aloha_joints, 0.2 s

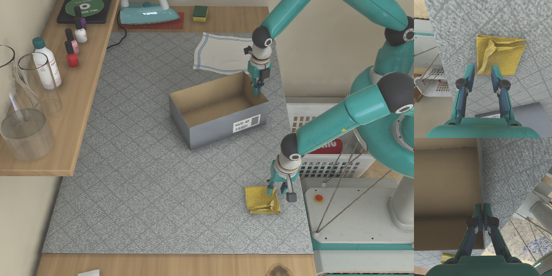R joints -8 50 89 -27 48 93, 548 -127 99, 0 0 -100, -90 -43 0, 2. L joints 15 42 99 -21 34 94, 516 293 62, 6 -12 -99, 100 6 6, 31. Torso joints 537. Camera 738 1081 1151, 0 -68 -74, -100 0 1
[0.268, 0.730, 1.730, -0.374, 0.590, 1.648, 0.32, -0.148, 0.872, 1.549, -0.471, 0.836, 1.617, 0.02, 0.537]

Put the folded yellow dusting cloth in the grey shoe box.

[0.247, 0.757, 1.673, -0.406, 0.647, 1.557, 0.15, -0.164, 0.873, 1.561, -0.472, 0.828, 1.639, 0.00, 0.536]
